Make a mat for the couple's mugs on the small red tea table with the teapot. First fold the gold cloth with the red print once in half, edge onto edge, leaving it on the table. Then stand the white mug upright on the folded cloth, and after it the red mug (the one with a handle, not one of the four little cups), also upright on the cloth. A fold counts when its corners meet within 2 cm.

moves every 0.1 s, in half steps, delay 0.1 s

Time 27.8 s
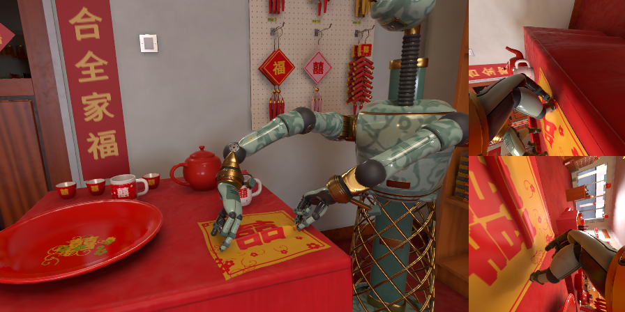C513 R493577390454588485532501405036t512506605i513572606m505537562e549520441 L539579406438575476538502407000t512466603i514455604m505462553e623524403

Ri500501500
Rm500500501
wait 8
R507500504
hold
R507498504
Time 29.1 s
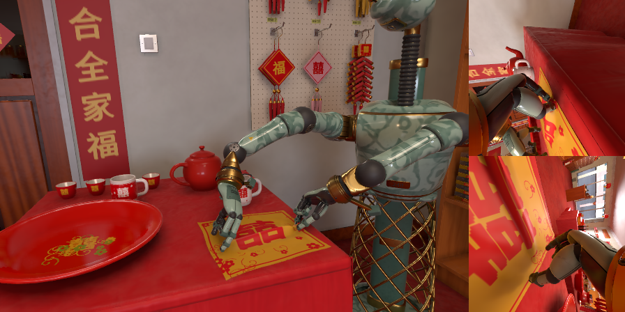C513 R493577390454587485532501405038t513505604i513574605m505537563e549520441 L540579406438575476538502407000t512466603i514455604m505462553e623524403

hold
hold
hold
R503508502
R503516502
R503518502
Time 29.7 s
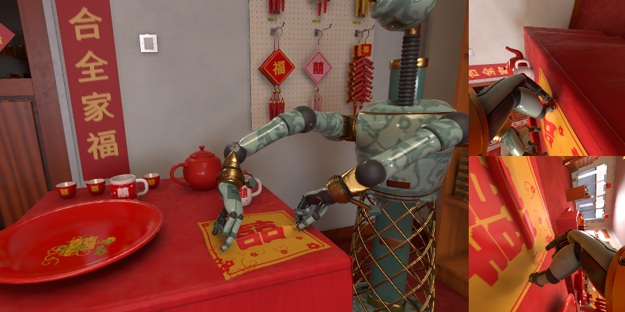C513 R493577390454587485532501405038t513505604i513574605m505537563e549520441 L540579406438575476538502407000t512466603i514455604m505462553e623524403

R503516502
hold
hold
R501512503
Ri502501500
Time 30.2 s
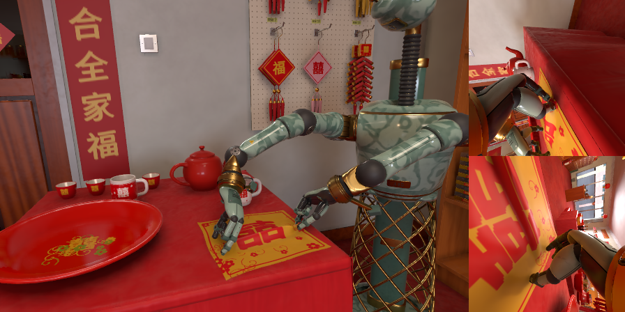C513 R494579390454587484532500405038t512505604i511573605m505537563e549522441 L540579407438575476538502408000t512466603i514455604m505462553e622524403

Rt501505500i502496500
Rt501506500i501495500
Ri501494500
Rt502506501i502494501
hold
hold
Rt502504500i502495500
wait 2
Ri502494500
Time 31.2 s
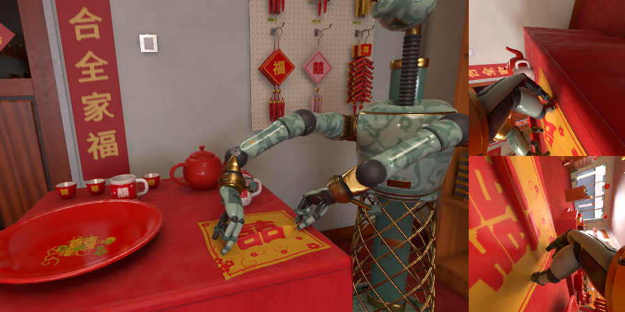C513 R494579390454587484533500405033t510508604i511572605m505537563e549522441 L540579407438575476538502408000t512466603i514455604m505462553e622524403

Rt503505500
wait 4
Rt503501500i502498500
Rt503505500i502494500m500500499
Rt503508500i502491500m500500497
hold
Rm500500497
Rt503507500i502491500m500500497
hold
hold
R502492505i502492500m500500498 L502496501
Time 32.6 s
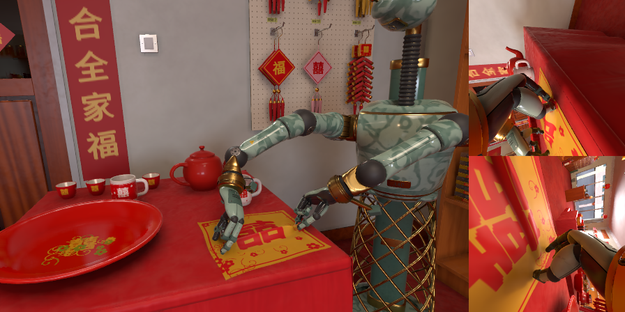C513 R494579390454587484533500405027t510513604i511569605m505537558e549522441 L540579407438575476538502408000t512466603i514455604m505462553e622524403

R503474506502500497500t503500500i502497501m501500500 L502490501
R512460507502500492500t501489501i500509501m500500503 L510486503t504472485i506528483
R524456511505502487500t500482500i500517500m500500505 L521482507t503478490i504522489m500499499
R532470513507500483500t500484500m500500505 L533486511t502485494i503515493
R534486512507500479500 L538494514t502486495i502515494m500500499
